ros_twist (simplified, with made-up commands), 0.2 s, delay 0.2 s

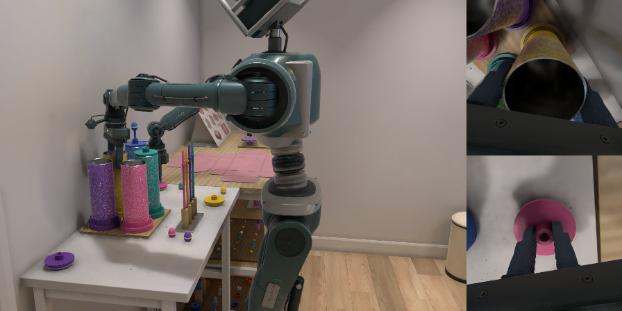R 513 -339 32, 1 1 -100, -2 -100 -1, 21. L 553 -49 189, 5 5 -100, 64 -77 0, 76. Base. Camera -74 1303 587, 16 -95 -25, -99 -17 0

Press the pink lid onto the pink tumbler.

right_twist: {linear: {x: 0.000, y: 0.000, z: 0.000}, angular: {x: 0.00, y: 0.00, z: 0.00}}
right_gripper: {position: 0.010}
left_twist: {linear: {x: 0.000, y: 0.000, z: 0.000}, angular: {x: 0.00, y: 0.00, z: 0.00}}
left_gripper: {position: 0.092}
cmd_vel: {linear: {x: 0.000, y: 0.000}, angular: {z: 0.00}}
